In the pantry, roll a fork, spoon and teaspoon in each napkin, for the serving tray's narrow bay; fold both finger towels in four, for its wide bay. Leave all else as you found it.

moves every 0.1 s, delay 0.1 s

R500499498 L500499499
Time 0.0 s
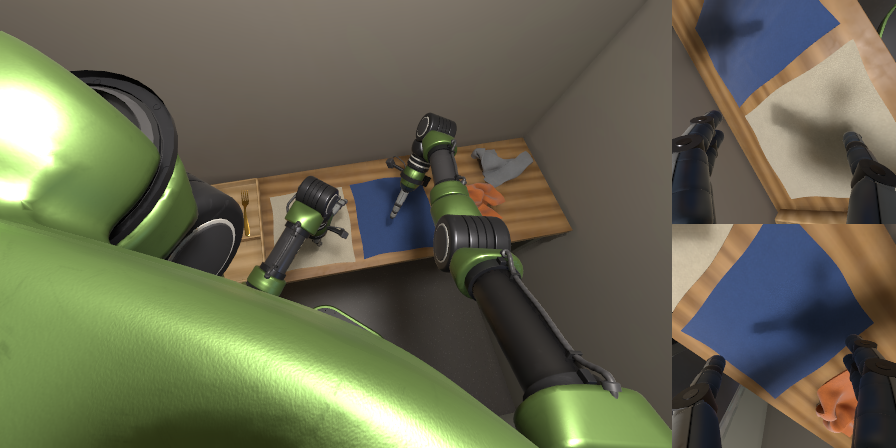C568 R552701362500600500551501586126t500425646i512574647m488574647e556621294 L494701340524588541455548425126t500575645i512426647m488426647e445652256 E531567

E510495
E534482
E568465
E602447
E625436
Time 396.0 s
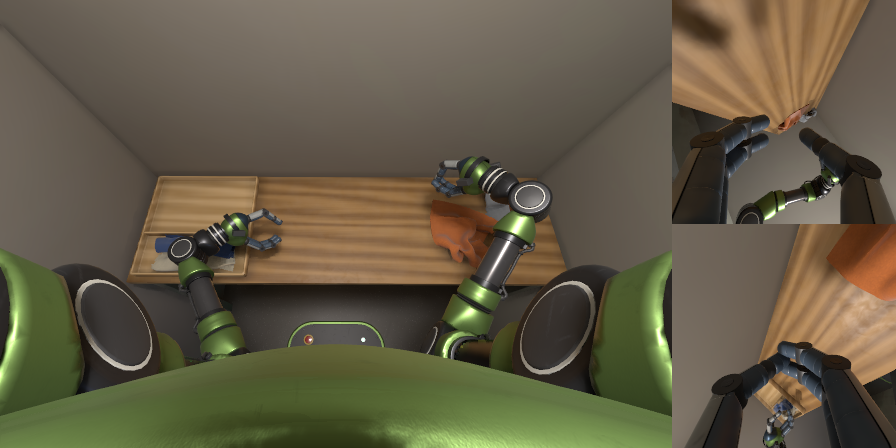C566 R568663356458580543539558429000t500498642i512502645m488502645e557654249 L457695332582554520519442579032t500525645i512476647m488476647e453653237 E500566

R457459494512489509500
R454460494511489509500
R452464494510490508500
R449468494509491507500
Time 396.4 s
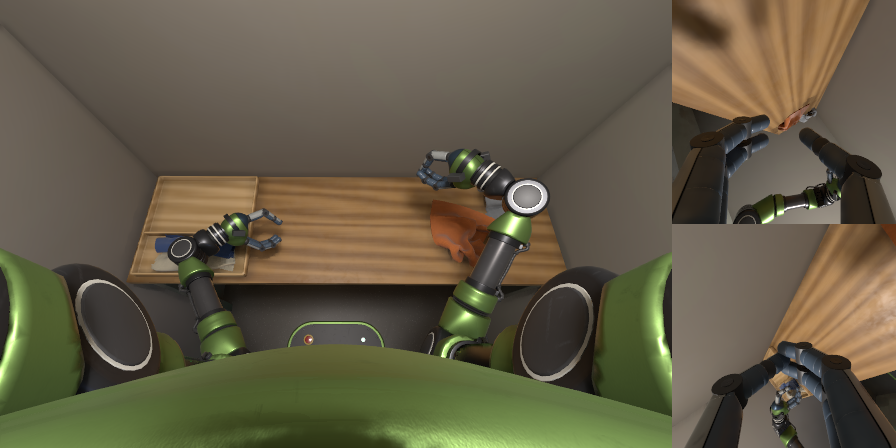C566 R554650355446570547541570442000t500498642i512502645m488502645e556654247 L457695332582554520519442579032t500525645i512476647m488476647e453653237 E500566

R448470495509492507500
R448471496508493506500
R455475497507494506500
R464481497505496504500
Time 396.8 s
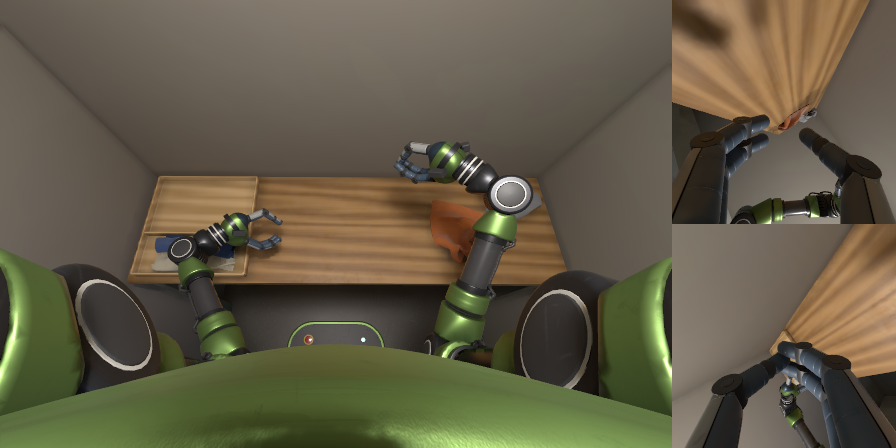C566 R538640354437562548540578452000t500498642i512502645m488502645e555654244 L457695332582554520519442579032t500525645i512476647m488476647e453653237 E500566

R478488497504497503500
hold
R496497498
hold
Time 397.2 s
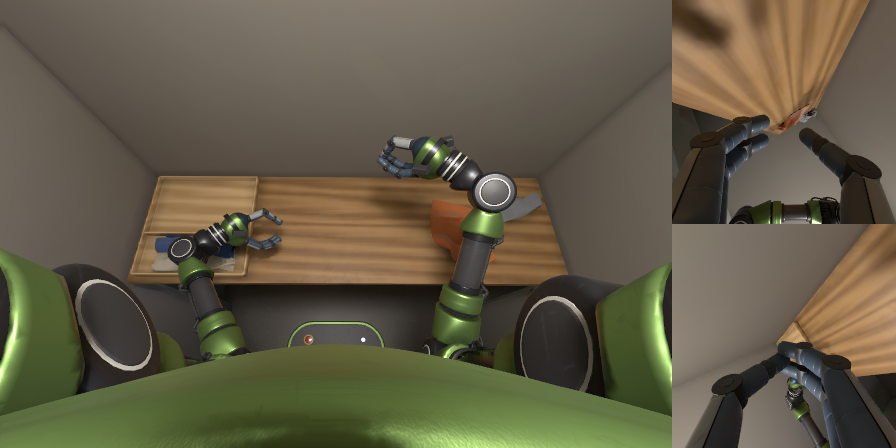C566 R529636353433557548539581458000t500498642i512502645m488502645e555654243 L458695333582554520519442579032t500525645i512476647m488476647e453653237 E500566

hold
hold
R507507501498501498500t500509495i500492496m500492496
R515515503495502496500t500496499i500504499m500504499
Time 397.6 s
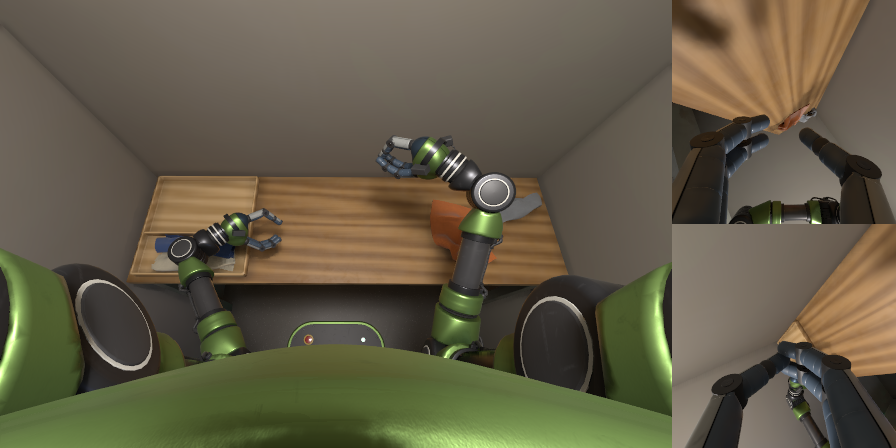C566 R529635353433557548539582458000t500498642i512502645m488502645e555654243 L457695333582554520519442579032t500525645i512476647m488476647e453653237 E500566

R527527505492503493500t500482502i500516501m500517501
R536535506490504491500t500478503i500520502m500521502
R543542508488505489500t500481503i500519502
R546544509487505488500m500510501
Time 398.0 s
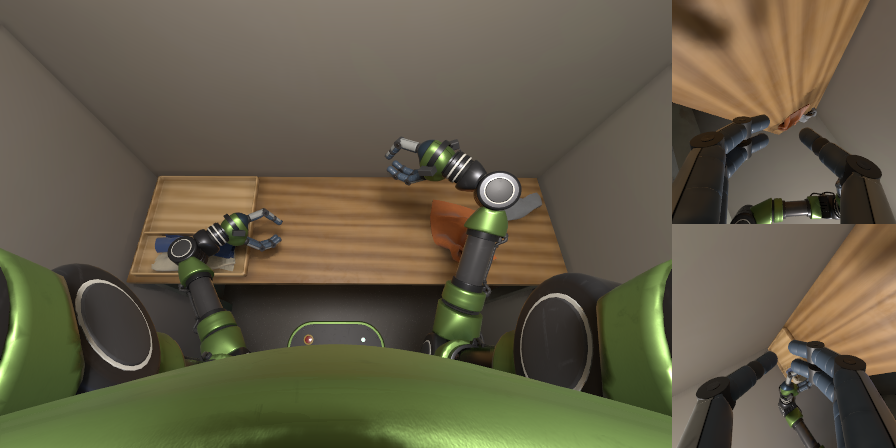C566 R537644355439565545543575450019t500481645i512517646m488518646e556654245 L458695333582554520519442579032t500525645i512476647m488476647e453653237 E500566

R546545510487505487500
R546545511487505487500
R545544511487505487500
R545543512487506487500
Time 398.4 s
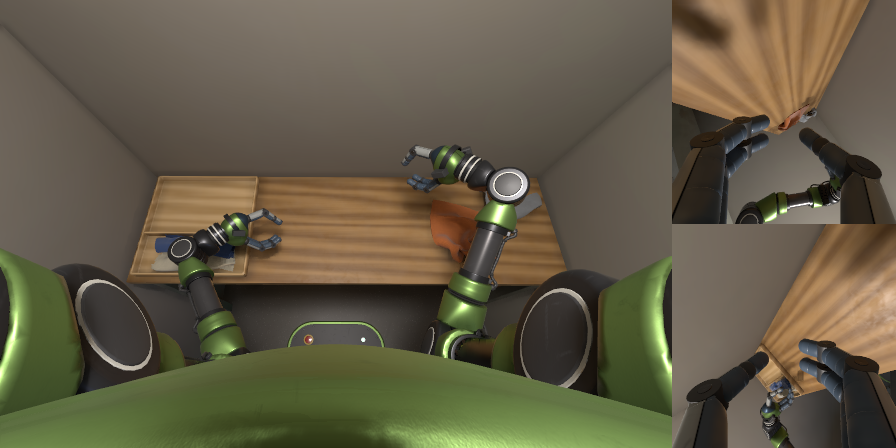C566 R551659358450578538549561438033t500475645i512524646m488524646e557654250 L457695332582554520519442579032t500525645i512476647m488476647e453653237 E500566

R544543512487506486500
R545543512487506486500
R544543511487505487500
R544544509487505487500
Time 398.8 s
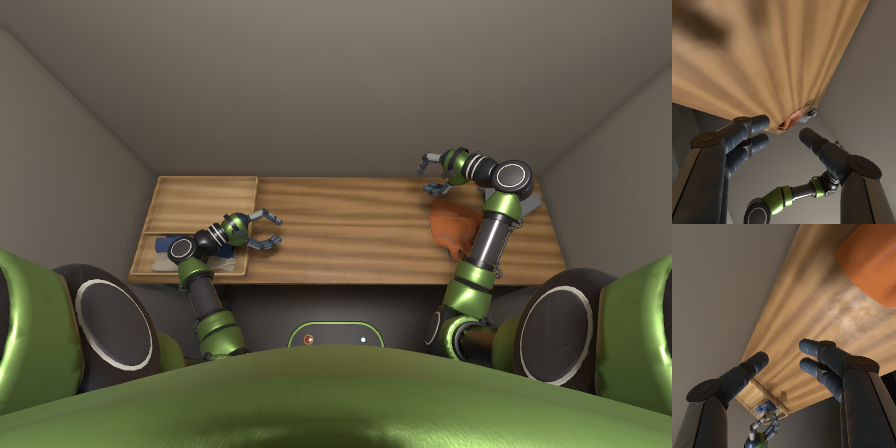C566 R566673362464589529553545428033t500474645i512525646m488524646e561654257 L457695332582554520519442579032t500525645i512476647m488476647e453653237 E500566

R544544509487505487500
R544546510487506487500
R541548509488505486500
R537550508488504486500
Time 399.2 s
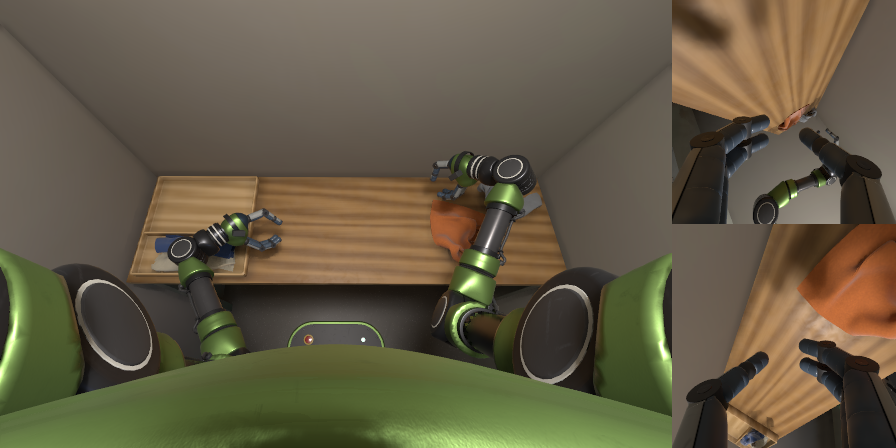C566 R580687365478596517553527419033t500474645i512525646m488524646e564653264 L457695332582554520519442579032t500525645i512476647m488476647e453653237 E500566

R531554506489503486500
R524556503489502486500
R517551501491501488500
R512540500493501490500
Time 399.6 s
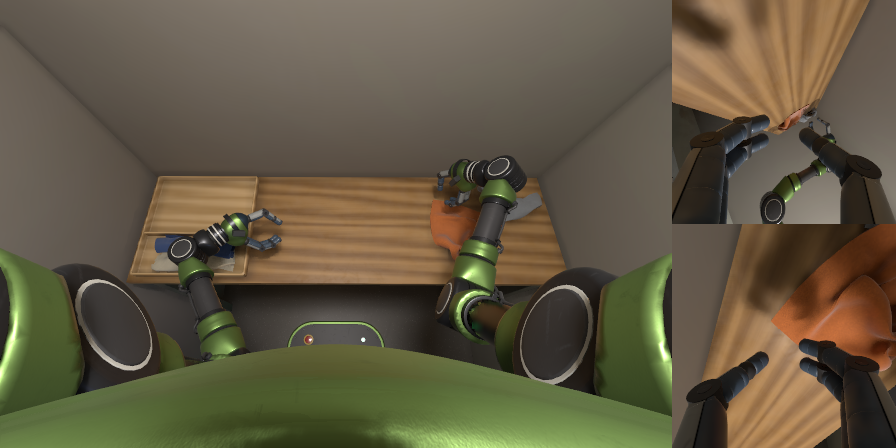C566 R590704367492600505553508416033t500474645i512525646m488524646e567651271 L457695332582554520519442579032t500525645i512476647m488476647e453653237 E500566

R507525499496501493500
hold
R501503499500500498500
hold
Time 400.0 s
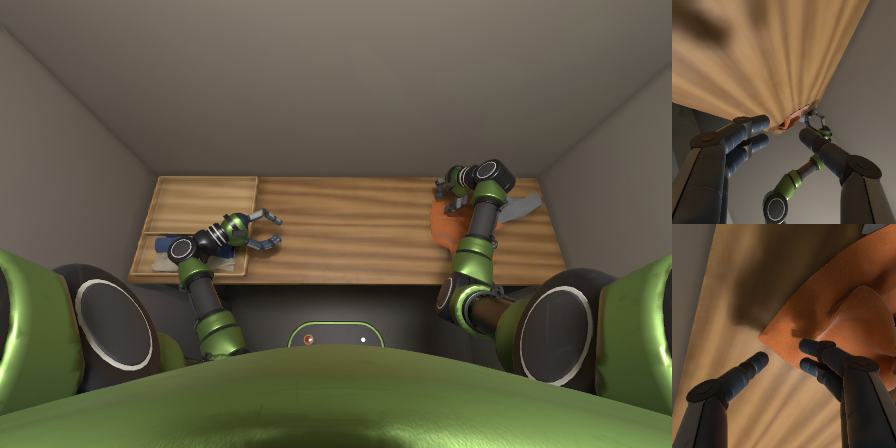C566 R593713367500600500553500415033t500474645i512525646m488524646e568650274 L457695332582554520519442579032t500525645i512476647m488476647e453653236 E500566

hold
R500501499
R500504500
R500508500
R501511500
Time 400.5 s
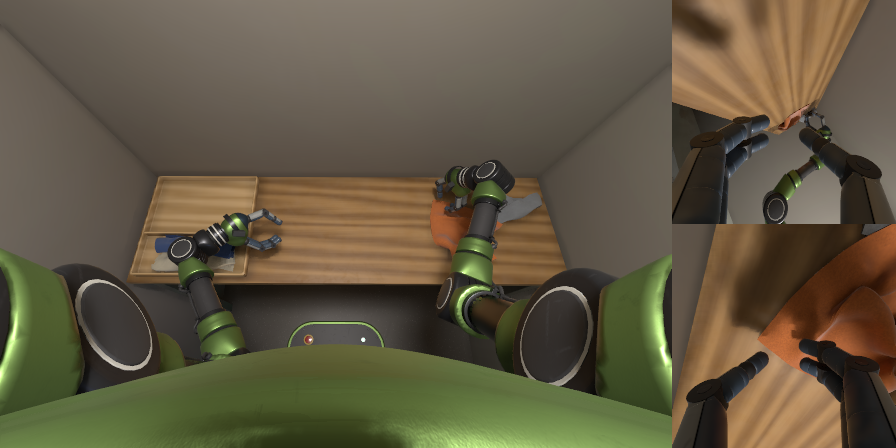C566 R593713367500600500553500415033t500474645i512525646m488524646e568650274 L457695332582554520519442579032t500525645i512476647m488476647e453653237 E500566

R501513500
R502514499
R502514499
R501515499
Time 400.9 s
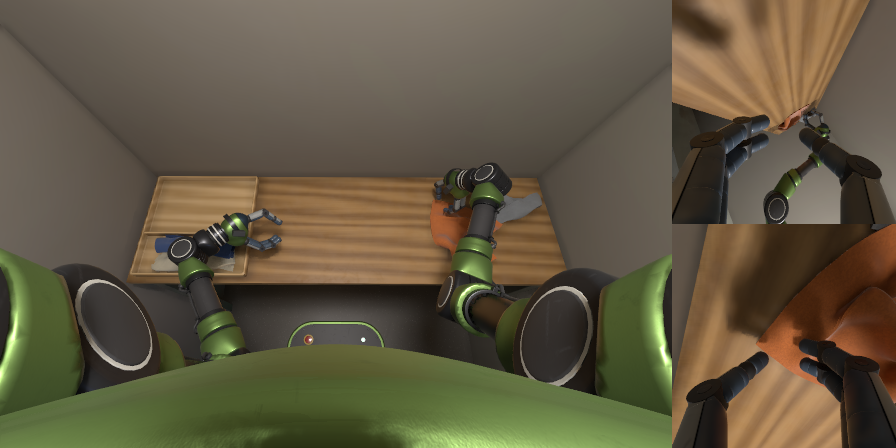C566 R593717368500600500553500415033t500474645i512525646m488524646e568650275 L457695332582554520519442579032t500525645i512476647m488476647e453653237 E500566

R501514499
R501514499
R500512499
R500510499
